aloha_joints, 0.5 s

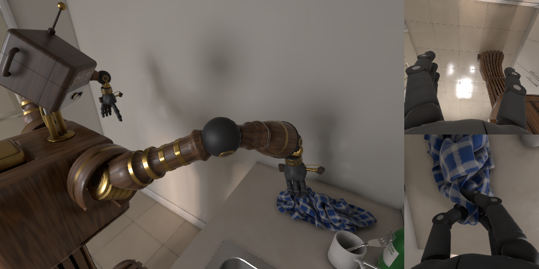R joints -37 129 71 -60 56 -14, 560 -691 1005, 11 -29 -95, -99 -12 -8, 1, tips 0 -9 144, 23 -10 141, 0 10 149, -23 0 145. L joints -3 147 114 -36 67 -76, 435 371 1141, 0 0 -100, 0 -100 0, 126, tips 0 76 145, 23 -74 147, 0 -74 147, -23 -74 147. Torso joints 673. Camera -137 -731 1569, 72 53 -45, 59 -81 -2
[-0.046, 2.561, 1.998, -0.634, 1.172, -1.324, 1.00, 0.000, 0.076, 0.145, 0.023, -0.074, 0.147, 0.000, -0.074, 0.147, -0.023, -0.074, 0.147, -0.641, 2.246, 1.248, -1.053, 0.976, -0.240, 0.01, 0.000, -0.009, 0.144, 0.023, -0.010, 0.141, 0.000, 0.010, 0.149, -0.023, 0.000, 0.145, 0.673]

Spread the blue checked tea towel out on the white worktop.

[-0.045, 2.560, 1.999, -0.635, 1.172, -1.323, 1.00, 0.000, 0.076, 0.145, 0.023, -0.074, 0.147, 0.000, -0.074, 0.147, -0.023, -0.074, 0.147, -0.196, 2.120, 1.452, -1.197, 1.045, -0.223, 0.00, 0.000, 0.015, 0.130, 0.023, -0.012, 0.140, 0.000, -0.012, 0.139, -0.023, -0.011, 0.140, 0.673]
